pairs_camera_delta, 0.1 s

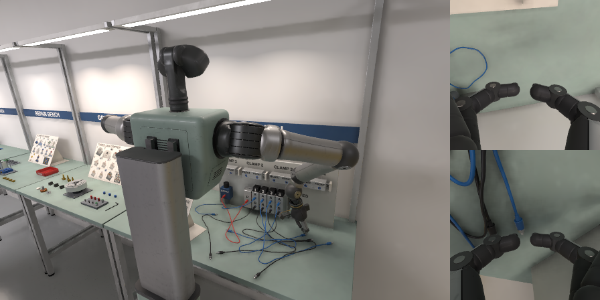R 380 391 1201, 29 88 39, -21 -34 92, 11, tips 0 -15 129, 23 103 129, 0 14 130, -23 103 129. L -310 156 1503, 10 93 35, -66 -20 72, 11, tips 0 15 129, 23 -103 129, 0 -14 130, -23 -103 129. Base. Camera 793, -5 -95 -31

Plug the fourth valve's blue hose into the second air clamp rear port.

R: position x=-2 y=+5 z=-1 rotation rx=-0.2 ry=-1.9 rz=-0.6 grip=-1 thumb thumb_x=+0 thumb_y=+0 thumb_z=+0 index index_x=+0 index_y=+0 index_z=+0 ring ring_x=+0 ring_y=+0 ring_z=+0 | L: position x=+0 y=+0 z=+0 grip=+1 thumb thumb_x=+0 thumb_y=+0 thumb_z=+0 index index_x=+0 index_y=+0 index_z=+0 middle middle_x=+0 middle_y=+0 middle_z=+0 ring ring_x=+0 ring_y=+0 ring_z=+0
